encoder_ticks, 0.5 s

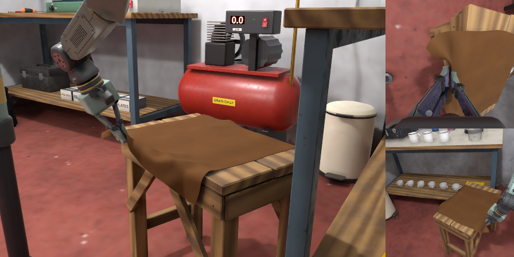R joints 111 87 -128 130 33 -73 13, 442 -336 502, 10 -44 -89, 38 -81 44, 2. Torso joints 518. Camera -510 -348 808, 94 -18 -30, -19 -98 0
3316,3034,588,3529,2424,1216,2195,2,518

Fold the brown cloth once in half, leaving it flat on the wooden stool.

3221,3026,687,3341,2995,1195,1896,4,518
